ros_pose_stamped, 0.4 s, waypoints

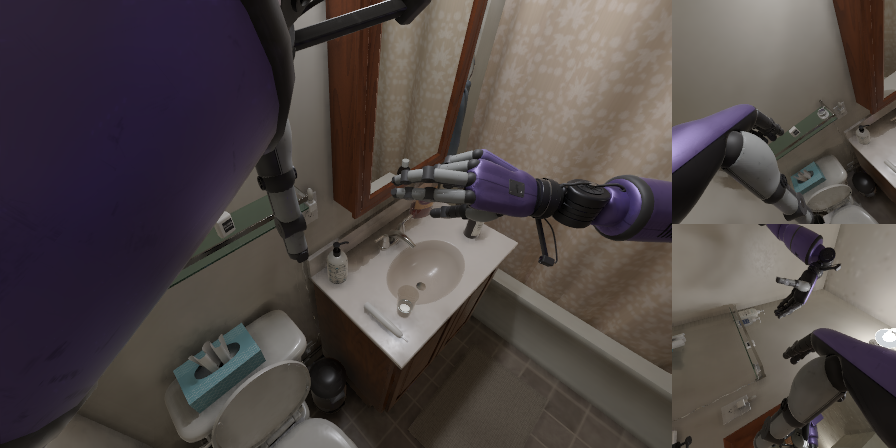R 811 -274 510, 85 25 -46, 18 68 71, 168, tips 26 -19 216, 41 182 218, 11 183 219, -17 70 116, -37 68 105. L 839 136 717, 0 0 -100, -100 0 0, 168, tips 26 18 216, 37 -182 218, 7 -183 219, -22 -184 213, -49 -181 180. Camera 510 261 1003, 55 -46 -70, -66 -75 -2
right_pose: {position: {x: 0.8111, y: -0.2738, z: 0.5101}, orientation: {x: 0.267, y: 0.811, z: 0.296, w: 0.428}}
right_gripper: {position: 0.1680}
right_thumb: {thumb_x: 0.0264, thumb_y: -0.0188, thumb_z: 0.2161}
right_index: {index_x: 0.0410, index_y: 0.1823, index_z: 0.2183}
right_middle: {middle_x: 0.0109, middle_y: 0.1831, middle_z: 0.2193}
right_ring: {ring_x: -0.0171, ring_y: 0.0701, ring_z: 0.1158}
right_little: {little_x: -0.0374, little_y: 0.0679, little_z: 0.1050}
left_pose: {position: {x: 0.8386, y: 0.1357, z: 0.7173}, orientation: {x: 0.707, y: -0.707, z: -0.001, w: 0.000}}
left_gripper: {position: 0.1680}
left_thumb: {thumb_x: 0.0263, thumb_y: 0.0185, thumb_z: 0.2162}
left_index: {index_x: 0.0369, index_y: -0.1824, index_z: 0.2183}
left_middle: {middle_x: 0.0070, middle_y: -0.1829, middle_z: 0.2193}
left_ring: {ring_x: -0.0219, ring_y: -0.1840, ring_z: 0.2127}
left_little: {little_x: -0.0492, little_y: -0.1807, little_z: 0.1800}

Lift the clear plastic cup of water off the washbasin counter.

right_pose: {position: {x: 0.7980, y: -0.2888, z: 0.4601}, orientation: {x: 0.452, y: 0.775, z: 0.365, w: 0.249}}
right_thumb: {thumb_x: 0.0261, thumb_y: -0.0184, thumb_z: 0.2162}
right_middle: {middle_x: 0.0102, middle_y: 0.1831, middle_z: 0.2193}
right_little: {little_x: -0.0363, little_y: 0.0680, little_z: 0.1053}
left_pose: {position: {x: 0.8393, y: 0.1354, z: 0.7174}, orientation: {x: 0.707, y: -0.707, z: 0.000, w: 0.000}}
